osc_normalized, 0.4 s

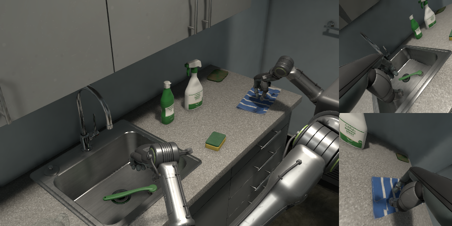R 602 -435 985, 1 -1 -100, 91 -40 1, 8, tips 18 38 148, 18 74 149, 7 52 88, -12 48 79, -25 46 71. L 581 390 1064, 16 -6 -98, -92 34 -17, 44, tips 18 -25 148, 25 -86 149, 5 -86 149, -15 -87 145, -33 -90 130. Camera -124 1068 1963, 56 -62 -55, -75 -66 -2

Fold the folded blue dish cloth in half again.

[0.066, -0.081, 0.040, 0.007, -0.009, 0.445, 0.86, 0.000, 0.000, 0.000, 0.000, 0.000, 0.000, 0.000, 0.000, 0.000, 0.000, 0.000, 0.000, 0.000, 0.000, 0.000, 0.000, -0.002, 0.001, 0.000, 0.000, 0.000, 0.23, 0.000, 0.000, 0.000, 0.000, 0.000, 0.000, 0.000, 0.000, 0.000, 0.000, 0.000, 0.000, 0.000, 0.000, 0.000]
